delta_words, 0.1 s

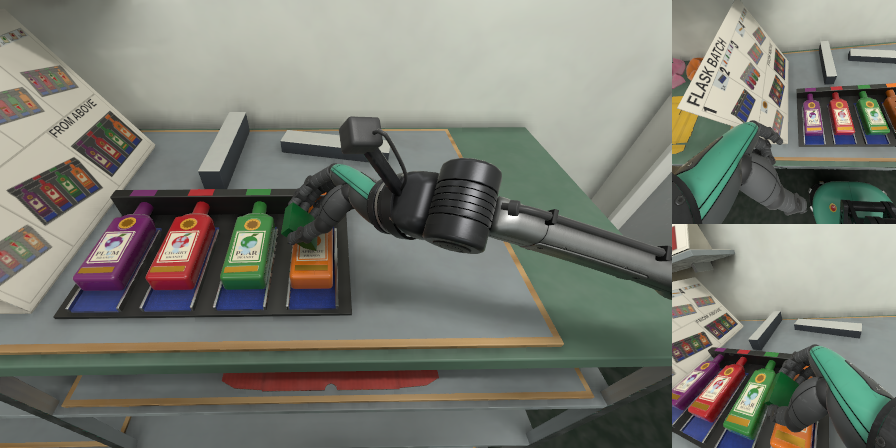R -49 293 303, -74 68 1, -1 -3 100, 44, tips 16 17 124, 21 76 126, 4 76 125, -13 76 121, -28 73 110. L -390 180 141, 47 87 -14, 36 -33 -87, 59, tips 15 3 125, 15 -96 126, 6 -44 74, -10 -40 66, -21 -39 59. Base. Head -1 35. Camera 393, 0 71 71, 100 0 0

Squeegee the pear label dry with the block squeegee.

R right 6 down 3 away 1 tipaway 0 close 15t501530492i499483497m500491498r501495500l500500500 L open 1t500500500i500499500m500500500r500500500l500500500 B500500500
